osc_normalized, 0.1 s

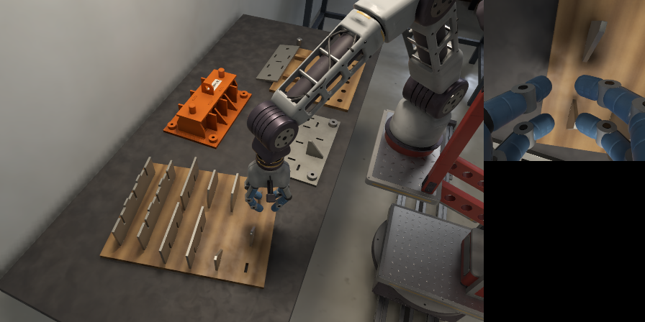R 615 487 120, 0 0 -100, 91 42 -1, 18, tips 19 -17 146, 18 17 147, -18 17 146, -18 -17 147. Base. Camera 469 967 840, 27 -60 -75, -92 -40 0

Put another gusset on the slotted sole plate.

[0.015, 0.088, -0.026, -0.009, -0.006, -0.083, 0.71, 0.000, 0.000, 0.000, 0.000, 0.000, 0.000, 0.000, 0.000, 0.000, 0.000, 0.000, 0.000, 0.000, 0.000, 0.000]
